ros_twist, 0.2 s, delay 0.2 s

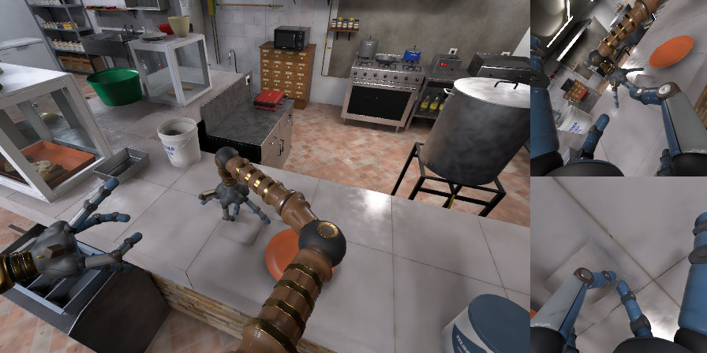R 726 -511 23, 0 0 -100, 71 -70 0, 7, tips 0 -19 179, 146 0 157, 0 7 180, -146 0 157. L 579 -198 274, 33 -91 -26, -94 -34 0, 60, tips 0 40 179, 146 0 158, 0 -40 179, -146 0 158. Camera 88 -375 771, 70 -30 -65, -40 -92 -1

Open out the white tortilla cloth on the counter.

right_twist: {linear: {x: 0.000, y: 0.000, z: 0.000}, angular: {x: 0.00, y: 0.00, z: 0.00}}
right_gripper: {position: 0.000}
right_thumb: {thumb_x: 0.000, thumb_y: 0.049, thumb_z: -0.025}
right_index: {index_x: -0.035, index_y: 0.000, index_z: 0.025}
right_middle: {middle_x: 0.002, middle_y: -0.071, middle_z: -0.047}
right_ring: {ring_x: 0.035, ring_y: 0.000, ring_z: 0.025}
left_twist: {linear: {x: 0.000, y: 0.000, z: 0.000}, angular: {x: 0.00, y: 0.00, z: 0.00}}
left_gripper: {position: 0.060}
left_thumb: {thumb_x: 0.000, thumb_y: 0.000, thumb_z: 0.000}
left_index: {index_x: 0.000, index_y: 0.000, index_z: 0.000}
left_middle: {middle_x: 0.000, middle_y: 0.000, middle_z: 0.000}
left_ring: {ring_x: 0.000, ring_y: 0.000, ring_z: 0.000}
